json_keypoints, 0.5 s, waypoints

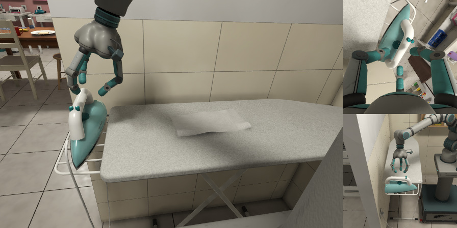R 507 374 1048, 0 39 -92, 4 92 39, 62, tips 0 -41 179, 35 20 179, -35 20 179. Camera -62 239 1294, 83 -17 -52, -17 -98 4
{"arm": {"points": [507.8, 327.2, 1158.5, 505.7, 336.4, 1032.0, 509.0, 411.7, 1064.0], "thumb": [0.0, -40.8, 178.6], "index": [35.4, 20.2, 178.8], "middle": [-35.2, 20.4, 179.0]}}

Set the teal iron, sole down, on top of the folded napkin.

{"arm": {"points": [504.5, 347.6, 1155.2, 503.5, 358.5, 1028.8, 505.9, 433.9, 1062.2], "thumb": [0.0, -41.1, 178.7], "index": [35.8, 20.3, 178.9], "middle": [-35.5, 20.5, 179.1]}}
